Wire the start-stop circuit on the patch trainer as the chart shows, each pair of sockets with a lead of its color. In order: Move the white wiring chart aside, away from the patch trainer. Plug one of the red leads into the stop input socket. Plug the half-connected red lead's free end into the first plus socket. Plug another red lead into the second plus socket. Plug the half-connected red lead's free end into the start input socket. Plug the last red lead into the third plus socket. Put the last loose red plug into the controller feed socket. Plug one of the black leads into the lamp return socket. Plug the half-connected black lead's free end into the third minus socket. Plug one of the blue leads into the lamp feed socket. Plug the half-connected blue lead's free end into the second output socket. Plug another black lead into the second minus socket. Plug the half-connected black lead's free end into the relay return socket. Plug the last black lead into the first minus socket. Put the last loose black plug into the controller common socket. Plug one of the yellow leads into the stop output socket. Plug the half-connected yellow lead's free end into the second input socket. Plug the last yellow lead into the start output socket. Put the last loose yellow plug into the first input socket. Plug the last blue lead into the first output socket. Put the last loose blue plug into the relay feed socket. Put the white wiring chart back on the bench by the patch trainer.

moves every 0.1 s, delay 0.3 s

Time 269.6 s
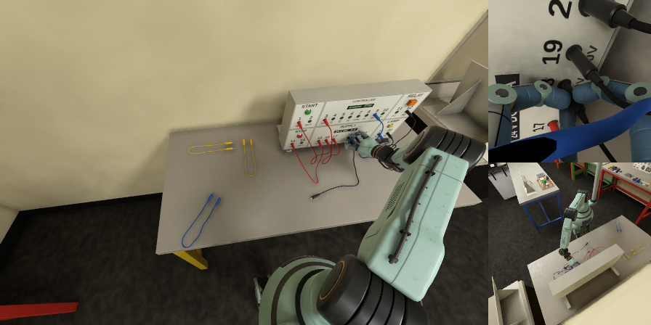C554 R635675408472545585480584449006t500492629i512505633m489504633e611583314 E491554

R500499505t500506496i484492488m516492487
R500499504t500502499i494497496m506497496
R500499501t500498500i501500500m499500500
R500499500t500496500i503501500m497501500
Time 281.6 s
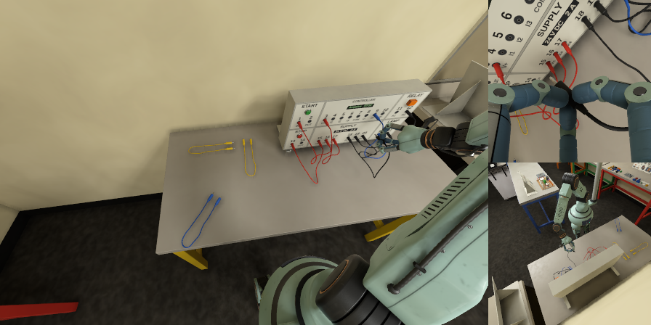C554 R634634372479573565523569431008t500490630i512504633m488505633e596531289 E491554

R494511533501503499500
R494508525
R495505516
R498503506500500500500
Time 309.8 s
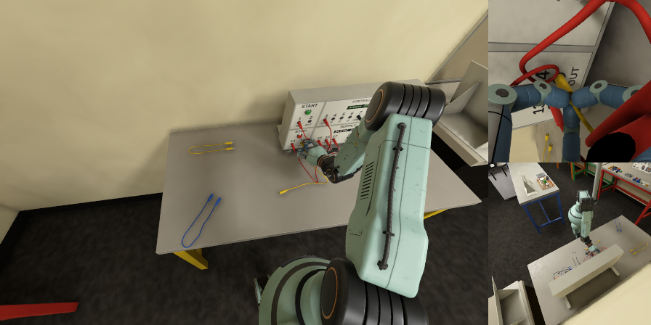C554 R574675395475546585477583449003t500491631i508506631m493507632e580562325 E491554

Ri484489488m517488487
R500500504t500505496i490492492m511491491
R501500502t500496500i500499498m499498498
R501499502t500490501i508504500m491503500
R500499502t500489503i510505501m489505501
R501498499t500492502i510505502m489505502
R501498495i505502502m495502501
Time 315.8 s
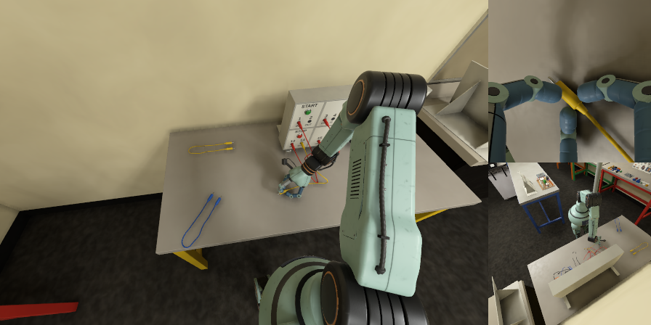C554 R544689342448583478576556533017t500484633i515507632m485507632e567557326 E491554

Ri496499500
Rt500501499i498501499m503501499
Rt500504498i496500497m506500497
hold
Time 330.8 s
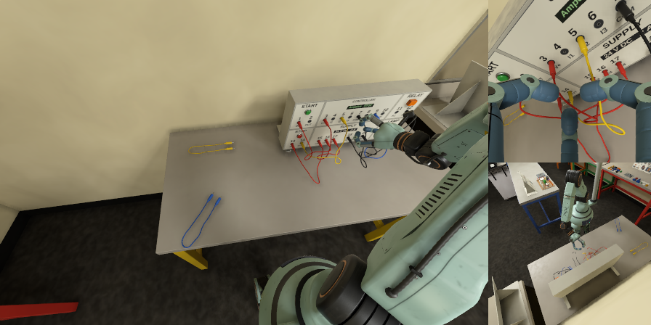C554 R611625375467548582542585467024t500480632i517510633m482510633e590527290 E491554

R470506501505467481500
R470505501505467481500
R470505501505468481500
R469505500505468481500
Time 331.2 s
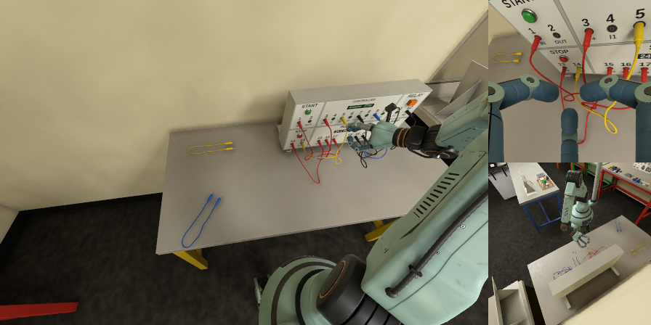C554 R598627372446555564573569502024t500480632i517510633m482510633e589528292 E491554

R467504498505468481500
R466503496505469481500
R467502494505472483500
R468501491504475486500
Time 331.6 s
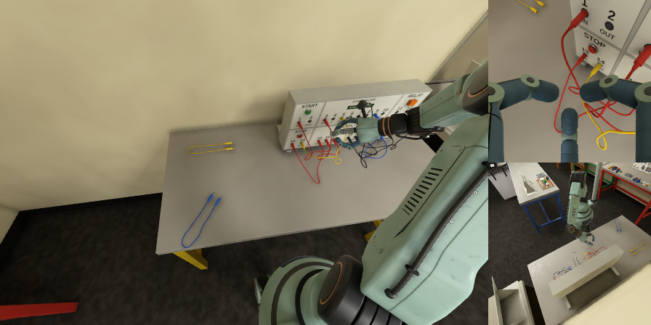C554 R585629372439568540578544544024t500480632i517510633m482510633e583528296 E491554

R474499491503481489500
R481499492502487492500
R490499495
hold
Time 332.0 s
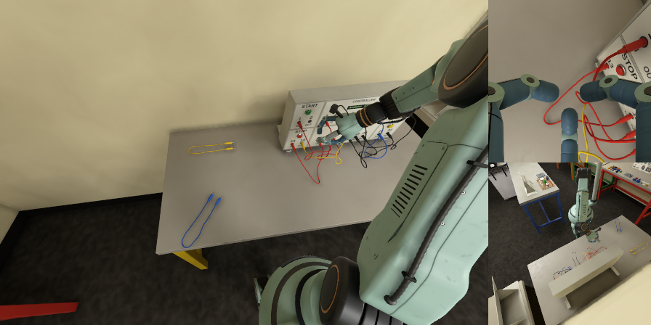C554 R571631369445581520560522577024t500480632i517510633m482510633e573525297 E491554

R500500500
hold
B500501500
B501504500
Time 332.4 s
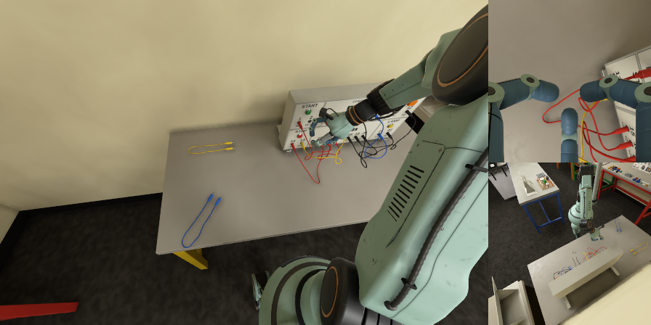C554 R565630366449585515552516584024t500480632i517510633m482510633e569523296 E491554

B503509500
B506516500
B508522500
B510527500
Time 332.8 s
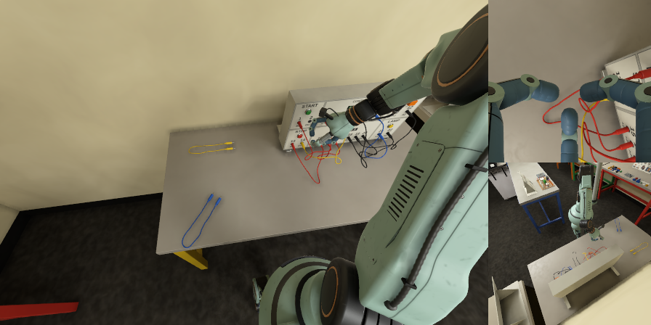C554 R565630366449584515552517584024t500480632i517510633m482510633e569523296 E491554

B512531500
B512533499
B512534499
B513534500
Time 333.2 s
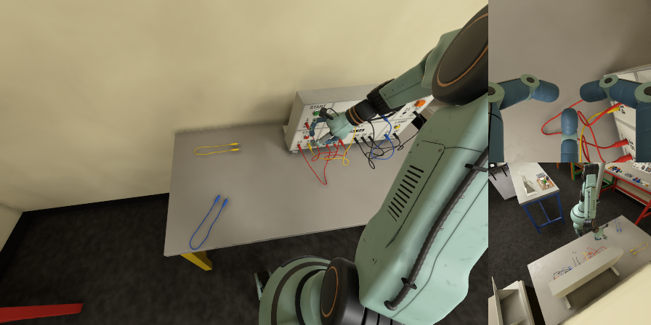C554 R565630367449584515552517584024t500480632i517510633m482510633e569523296 E491554

B513533500
B512531500
B510527500
R501500499500499500500 B508522500
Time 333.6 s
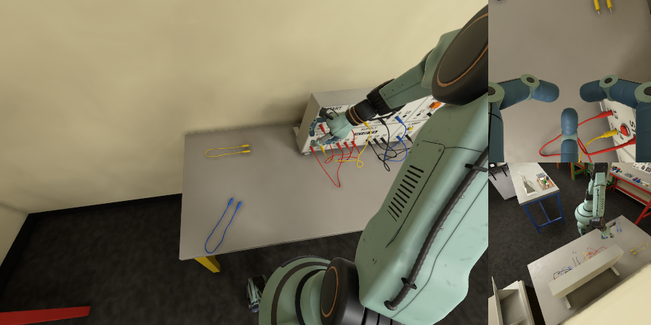C554 R565630367449585515552517584024t500480632i517510633m482510633e569523296 E491554

B505516500
R502500500500500500500 B503510500
hold
hold
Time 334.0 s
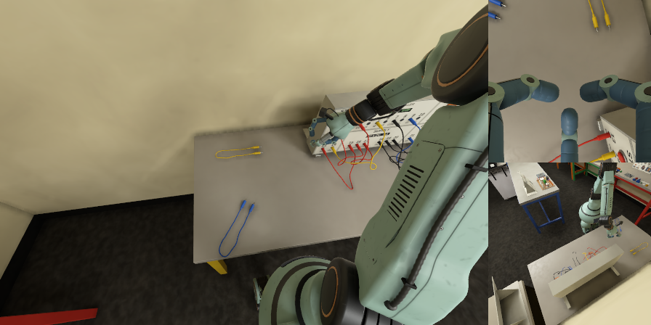C554 R566630366449585515552516584024t500480632i517510633m482510633e570523296 E491554

R500501501500499500500 B500500500
R492505506500494498500
R482509512500488496500
R474514518500481493500
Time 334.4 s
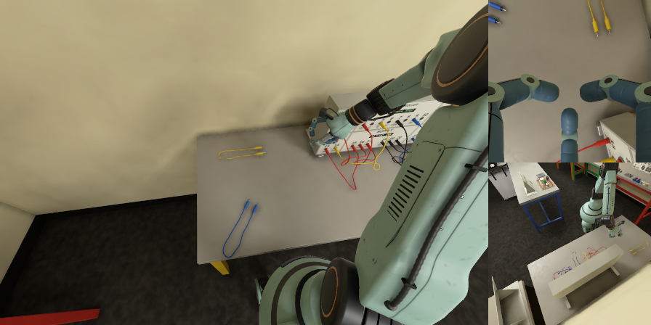C554 R566630366449585515552516584024t500480632i517510633m482510633e569523296 E491554

R468518522500474491500
R464518524500470489500
R461518525500467488500
R461516524500465488500
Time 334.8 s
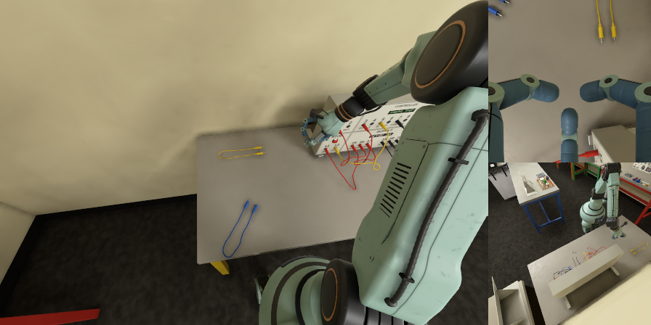C554 R559634371452588506537514592024t500480632i517510633m482510633e566527302 E491554

R463515522500466489500
R464514520500466488500
R464514520500465488500
R465513519500465488500
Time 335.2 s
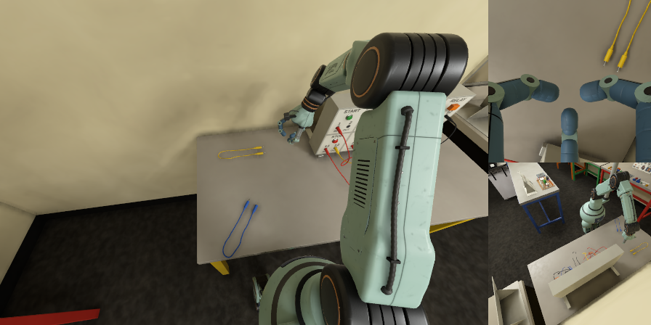C554 R543642381470594486491512599024t500480632i517510633m482510633e555538315 E491554

R468513517501466488500
R470515517501465488500
R472516516500466488500
R472520516500465488500
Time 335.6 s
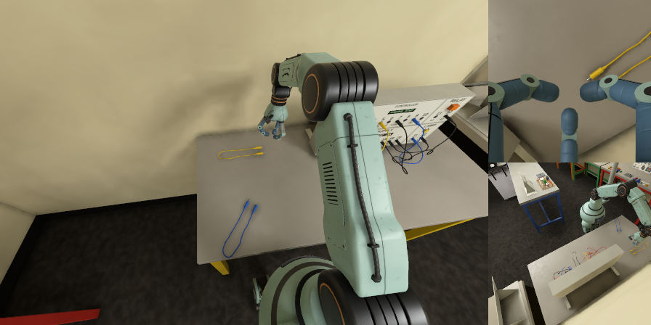C554 R529648389498597476446519582024t500480632i517510633m482510633e540553325 E491554

R475522515501466488500
R478526514500465488500
R482528514500466488500
R488531512501469489500
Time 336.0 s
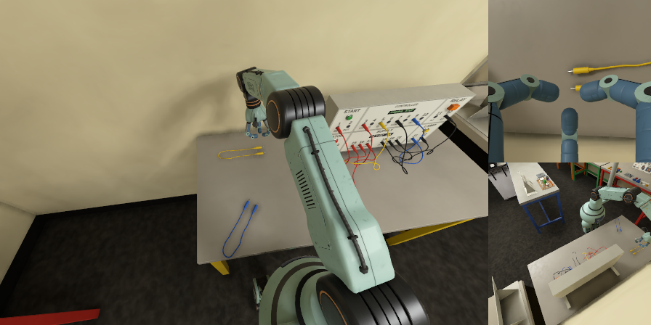C554 R517655397526595482416531545024t500480632i517510633m482510633e525568329 E491554

R494531509501473491500
R499527506500479494500
R502520504500486496500
R503512502501492498500
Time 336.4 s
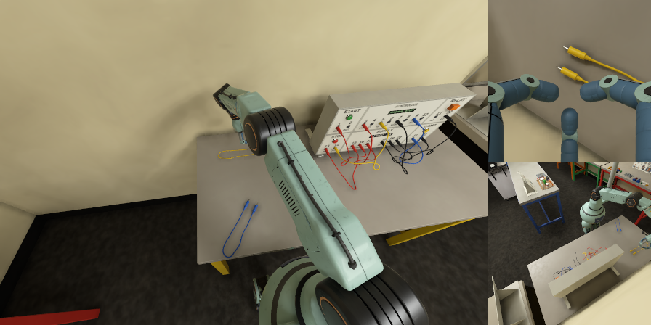C554 R510666403547588500412547500024t500480632i517510633m482510633e513581328 E491554

hold
hold
R500500500
hold
